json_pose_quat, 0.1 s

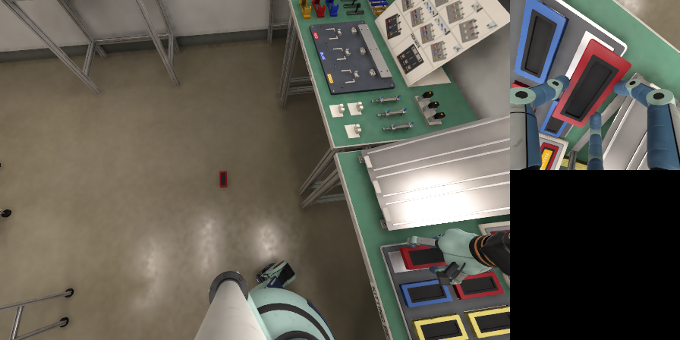R 403 24 908, 2 0 -100, 39 92 0, 62, tips 0 -46 147, 30 19 145, -31 19 145. Base. Head 60 69. Camera 1 258 1504, 18 32 -93, 86 -50 0
{"arm": {"position": [0.403, 0.024, 0.908], "rotation": [0.009, 0.200, 0.980, 0.000], "gripper": 0.062, "thumb": [0.000, -0.046, 0.147], "index": [0.030, 0.019, 0.145], "middle": [-0.031, 0.019, 0.145]}, "base": [0.000, 0.000, 0.000], "head": [1.045, 1.198]}

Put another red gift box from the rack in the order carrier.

{"arm": {"position": [0.399, 0.015, 0.886], "rotation": [-0.001, 0.200, 0.980, -0.001], "gripper": 0.048, "thumb": [0.000, -0.027, 0.143], "index": [0.028, 0.005, 0.144], "middle": [-0.031, 0.008, 0.144]}, "head": [1.043, 1.198]}
